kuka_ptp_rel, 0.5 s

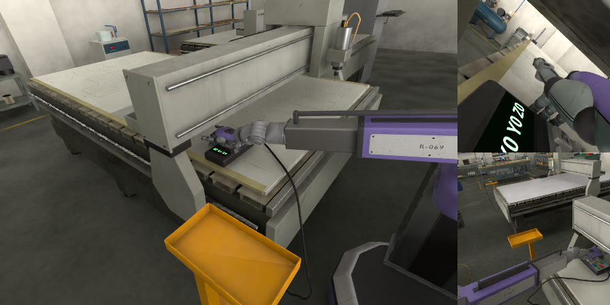R joints 76 81 177 -37 -22 41, 221 -820 11, 0 -45 -89, 0 -89 45, 0, tips 56 104 75, 21 82 123, 4 82 126, -13 80 121, -40 120 81. Torso joints 505. Camera 810 -229 548, -62 -56 -56, -64 77 -6

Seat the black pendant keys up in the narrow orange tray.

PTP_REL {A1 -0.18, A2 -0.35, A3 -15.6, A4 -0.86, A5 0.17, A6 0.96}
SET_index({index_x -0.3, index_y -2.5, index_z 0.6})
SET_middle({middle_x 0.1, middle_y -4.1, middle_z -1.7})
SET_ring({ring_x 0.3, ring_y -1.6, ring_z -1.2})
